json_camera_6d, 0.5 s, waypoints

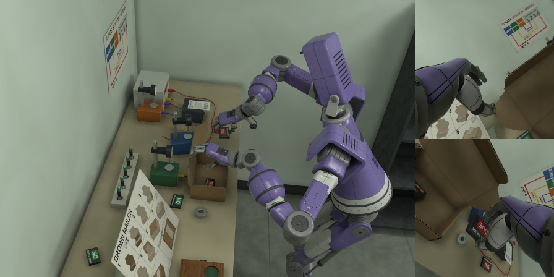R 76 -35 2048, -9 51 86, -100 -8 -6, 40, tips 15 19 124, 21 76 126, 4 74 126, -12 68 122. L -27 82 1762, -65 42 64, 67 71 21, 60, tips 15 -10 125, 21 -84 125, 4 -84 125, -12 -85 121. Base. Camera 1425, 5 -78 -62
{"right": {"position": [0.076, -0.035, 2.048], "rotation": [-0.035, 0.859, -0.511, -0.995, -0.077, -0.061], "gripper": 0.040, "thumb": [0.015, 0.019, 0.124], "index": [0.021, 0.076, 0.126], "middle": [0.004, 0.074, 0.126], "ring": [-0.012, 0.068, 0.122]}, "left": {"position": [-0.027, 0.082, 1.762], "rotation": [0.370, -0.561, 0.741, 0.668, 0.715, 0.207], "gripper": 0.060, "thumb": [0.015, -0.010, 0.125], "index": [0.021, -0.084, 0.125], "middle": [0.004, -0.084, 0.125], "ring": [-0.012, -0.085, 0.121]}, "base": [0.000, 0.000, 0.000]}

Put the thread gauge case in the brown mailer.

{"right": {"position": [0.031, 0.095, 2.024], "rotation": [-0.036, 0.859, -0.511, -0.996, -0.074, -0.054], "gripper": 0.025, "thumb": [0.016, 0.051, 0.114], "index": [0.020, 0.054, 0.120], "middle": [0.005, 0.060, 0.121], "ring": [-0.012, 0.068, 0.122]}, "left": {"position": [-0.074, 0.136, 1.757], "rotation": [0.284, -0.586, 0.759, 0.639, 0.706, 0.306], "gripper": 0.060, "thumb": [0.015, -0.009, 0.125], "index": [0.021, -0.084, 0.125], "middle": [0.004, -0.084, 0.125], "ring": [-0.012, -0.085, 0.121]}, "base": [0.000, 0.000, -0.001]}
